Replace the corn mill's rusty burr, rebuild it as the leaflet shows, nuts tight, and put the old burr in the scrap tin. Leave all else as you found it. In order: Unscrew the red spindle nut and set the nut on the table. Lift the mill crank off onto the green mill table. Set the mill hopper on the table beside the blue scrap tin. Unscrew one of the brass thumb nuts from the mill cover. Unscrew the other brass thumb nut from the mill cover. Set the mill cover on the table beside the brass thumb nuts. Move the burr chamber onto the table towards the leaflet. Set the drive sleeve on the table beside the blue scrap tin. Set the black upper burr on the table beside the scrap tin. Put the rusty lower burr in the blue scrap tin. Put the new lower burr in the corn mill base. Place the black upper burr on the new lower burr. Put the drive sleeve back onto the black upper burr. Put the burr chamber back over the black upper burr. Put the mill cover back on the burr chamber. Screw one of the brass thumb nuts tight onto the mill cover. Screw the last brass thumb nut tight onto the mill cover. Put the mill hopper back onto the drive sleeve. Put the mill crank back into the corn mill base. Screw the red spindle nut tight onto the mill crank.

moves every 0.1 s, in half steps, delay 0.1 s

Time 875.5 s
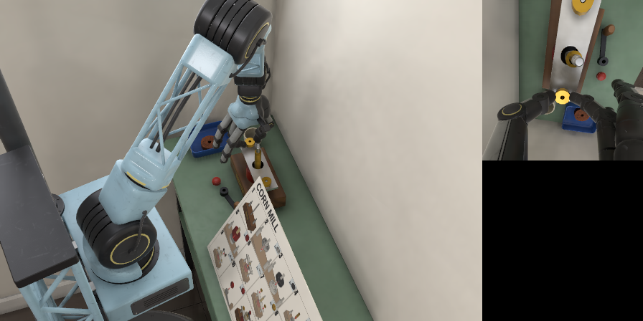C551 R501839547500600500410500456023t500475675i530597676m500522677r470595676e492678477

hold
R500500500
hold
R500500500500502500500
R500500500500526500500
R500502500500554500500
R500502500500572500500
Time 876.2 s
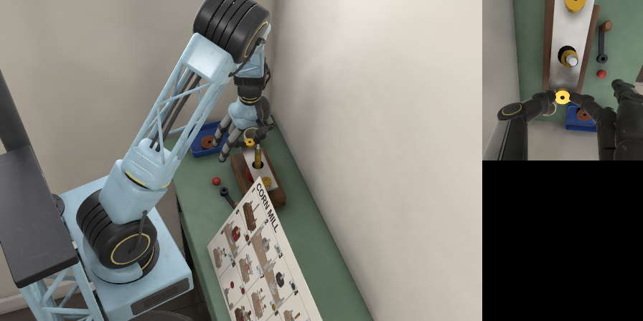C551 R501839547500600500405500467023t500475675i530597676m500522677r470595676e492678478

R500502500500574500500t500512496m500482494
R498502499500542500500t500505499m500492498
R496502499500498500500t500499500m500500501
R488500496500472500500m500501500
R482498494500464500500
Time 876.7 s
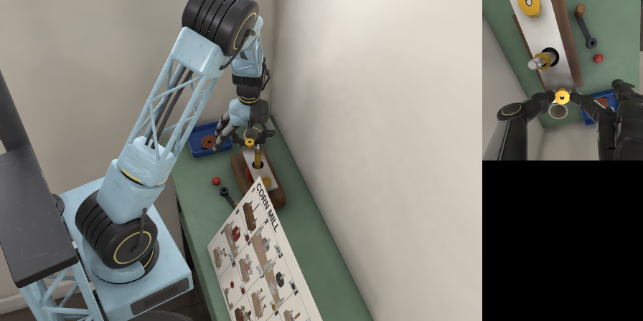C551 R500839547500600500400500497027t500472676i530597676m500523678r470595676e487676480

R475496494500462500500t500501499m500501499
R471498492499462502500t500502499m500503500
R467500474499474502500t500501498i500506497m500507500r500507497
R461500455t500501498i500516491m500510501r500518490
R449500451t500502497i500520487m500512500r500520488
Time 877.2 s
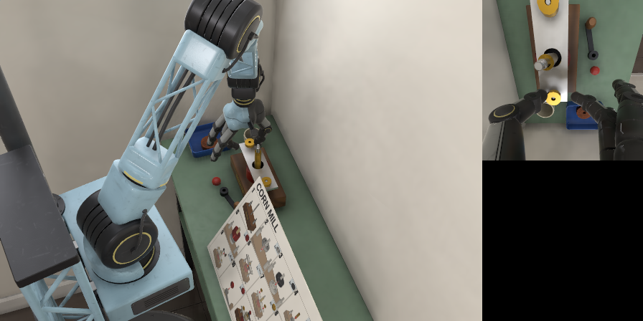C551 R496839544500600500403501474047t500456677i530601674m500527678r470599674e488675478

R439500468t500503497i500516488m500512500r500517488
R448502504500496500500t500501498i500509492m500510500r500513490
R465502531i500508493r500509493
R492500549t500497501
R515500558i500508494r500503498e514520528
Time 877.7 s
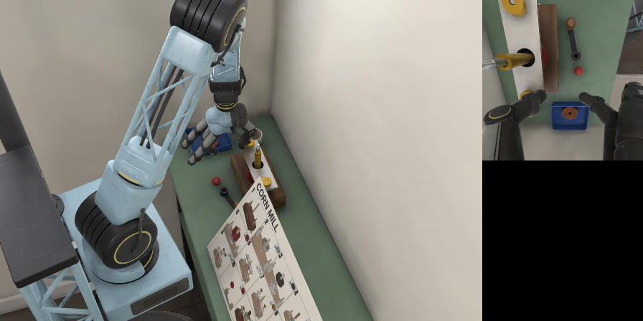C551 R485839543501600500404501473059t500460674i530617664m500542678r470624658e482673480

R538502550t500495502i500507494e523522519
R554502532t500490502i500505496e530520507
R552502496t500488502i500503497e527510490
R539502467t500489502e516498477
R511502444t500493501i500502498e500486470
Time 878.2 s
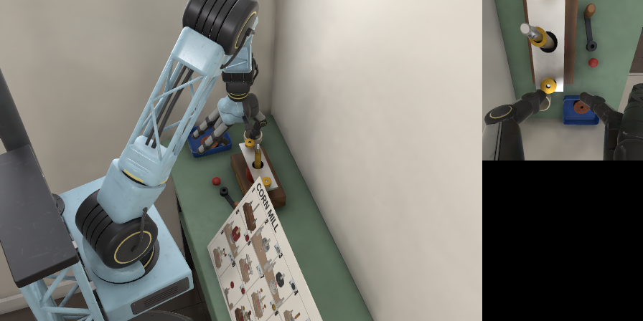C551 R494839549500600500404500472065t500454676i530622659m500542678r470625657e486677482

R486500438i500505496e486478472
R463500449t500501500e476478482
R451500469t500505500i500502498e471482496
R452500502t500508499
R462500532t500509499
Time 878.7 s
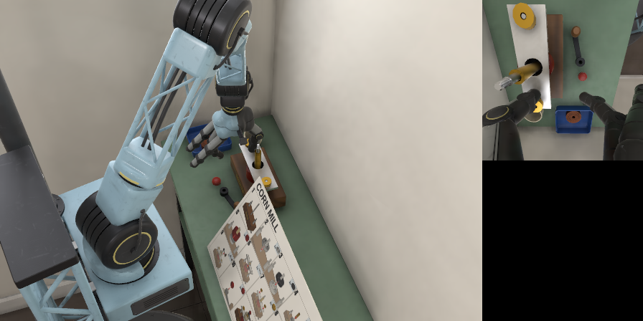C551 R487839538501600500404501474070t500449677i530625657m500542678r470625657e482672477

R487500555t500508499
R512500573t500503500
R538500557
R554502532t500492501
R551502498t500489501
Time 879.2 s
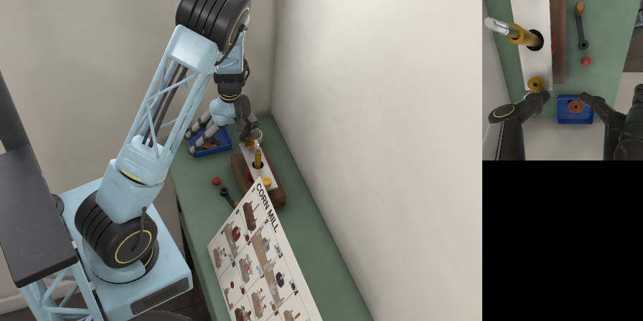C551 R488839550500600500404500473054t500465674i530625657m500542678r470625657e483675483

R539502467t500488502
R512502442t500490501
R485502435
R464502447
R449502468t500505500
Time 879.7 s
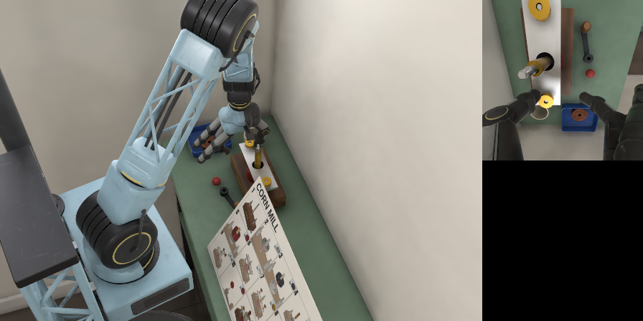C551 R493839541500600500404501473073t500446676i530625657m500542678r470625657e486674477

R450500501t500508500
R462500532t500510500
R489500556t500508500
R514500569t500503500
R539500555
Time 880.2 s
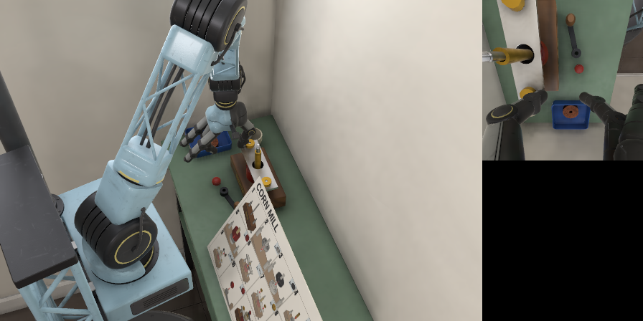C551 R485839546501600500404501473056t500463675i530625657m500542678r470625657e482674482

R554502532t500493501
R552502496t500490501
R541502468t500488502
R521502464t500490501
hold
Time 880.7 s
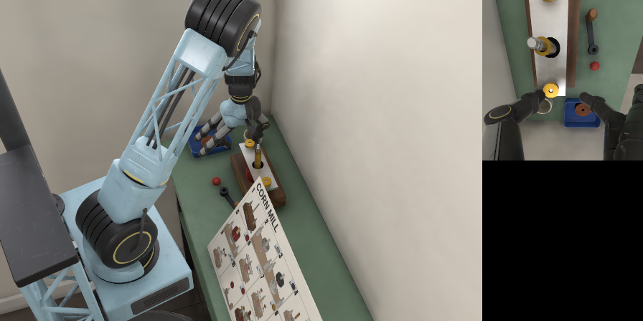C551 R495840546500600500404500472067t500452676i530625657m500542678r470625657e488676479

R501500496t500499500
Rt500501500
Rt500502500
Rt500504500
R494500491
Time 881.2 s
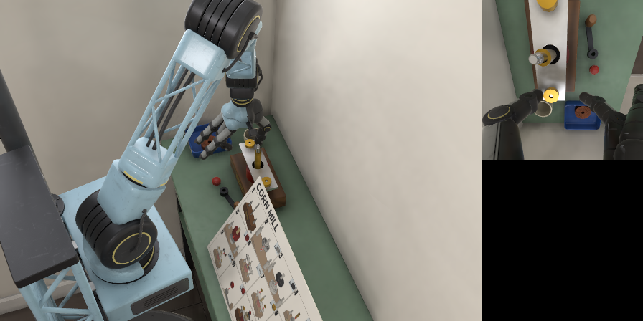C551 R495840546500600500404500472067t500452676i530625657m500542678r470625657e488676479

R480502463t500504499
R463502446t500505499
R448502452
R446500486t500511499
R462500522t500509499e480500520
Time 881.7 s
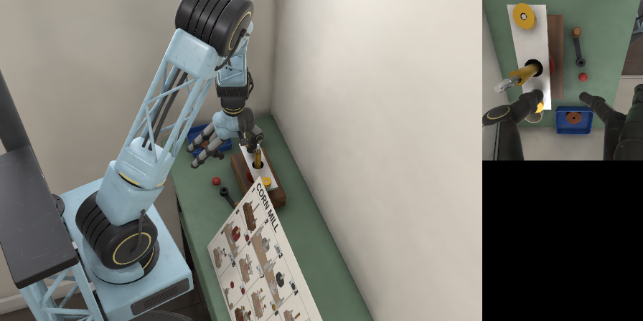C551 R487840538501600501404501473064t500455676i530625657m500542678r470625657e482672477

R484500545t500502500e494512528
R508500560t500498500e513522529
R528500560t500496501e524524525
R547500544t500492501e531522512
R551502515t500489502e527514497
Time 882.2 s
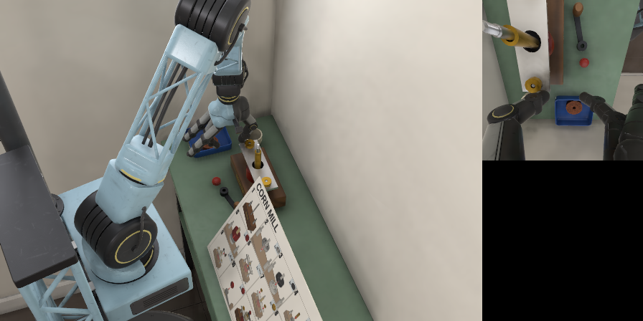C551 R489840551500600500404500472057t500462675i530625657m500542678r470625657e485676483

R539502477t500489501e517500480
R519500450t500492501e504488471
R494500434e489476467
R471500434t500501500e478474476
R454500454t500506500e471478489
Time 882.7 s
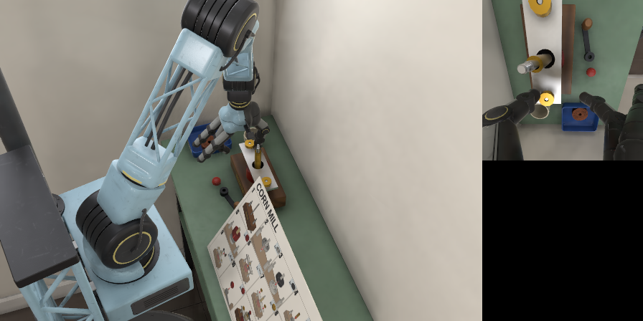C551 R493840541500600500404500472074t500445676i530625657m500542678r470625657e486675478

R451500486t500510500
R462500519t500511500
R482500546t500509499
R507500565
R529500563
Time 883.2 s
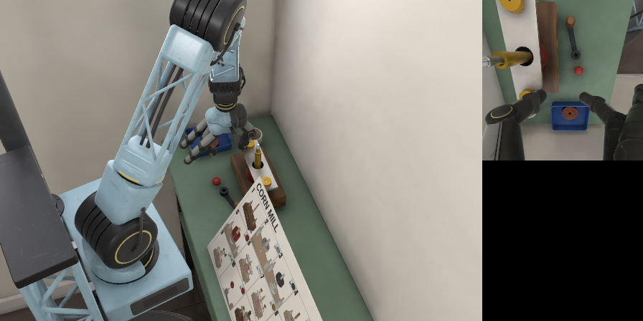C551 R485840545501600500404501473057t500462675i530625657m500542678r470625657e482674482

R547502544t500495501
R551502515t500491502
R539500477t500490502
R519500450t500490501
R496502428
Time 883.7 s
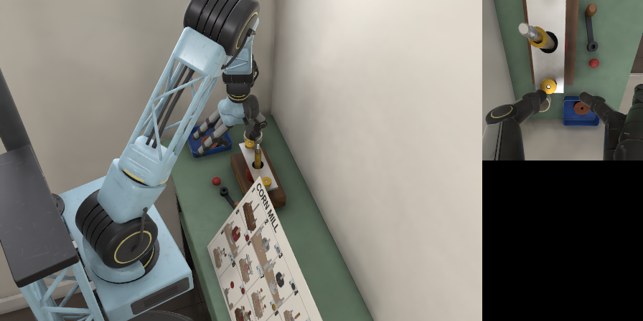C551 R493840549500600501404500471064t500455676i530625657m500542678r470625657e487677482

R473504428
R454502452t500507500
R449500485t500510500
R462500522t500510500
R483500547
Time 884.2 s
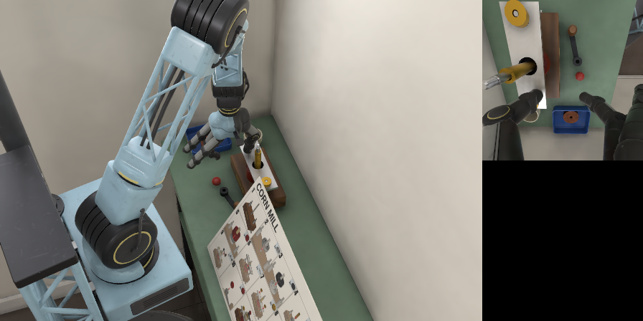C551 R486840538501600500404501473067t500452676i530625657m500542678r470625657e482672477

R509500563t500502500
R529500563t500497500
R547502544t500492500
R552502513t500489501
R540500475t500490501
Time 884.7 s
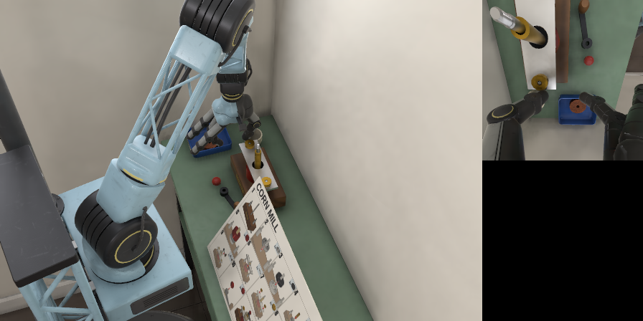C551 R492840551500600500404500472061t500458675i530625657m500542678r470625657e487677483

R527500460500494500500t500503501m500497500
R524500473500480500500t500500501m500494500
R526500492500468500500t500501500m500491500
R525498503500462500500t500502499m500498500e525510489
R523498506500460500500t500514497i500496504m500483496r500498502e524510490
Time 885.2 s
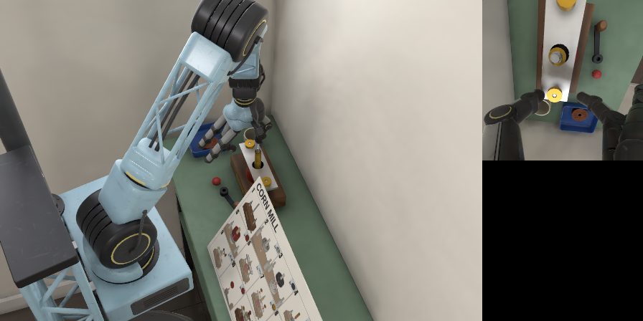C551 R498840546500600500410500457059t500454676i530625657m500536678r470625657e491678478

R516500505500460500500t500501500i500499500m500499500r500500499
R512500501500460500500t500501500i500501499m500499501
R504498501501458498500t500501501i500502498m500500502r500501499
R500500500500464500500t500507500
R500504500500480500500t500510500m500495500
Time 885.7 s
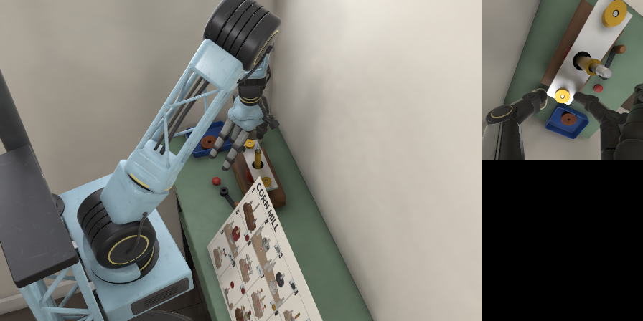C551 R501840547500600500432500427047t500459676i530625657m500530678r470621660e497680475

R503506500t500511500
Rt500509498i500496503m500484495r500500499
R498500499500500500500t500519494i500493506m500467487r500497502
R500500500t500520493i500492506m500465485r500494505
Rt500528488i500492506m500455475r500495504
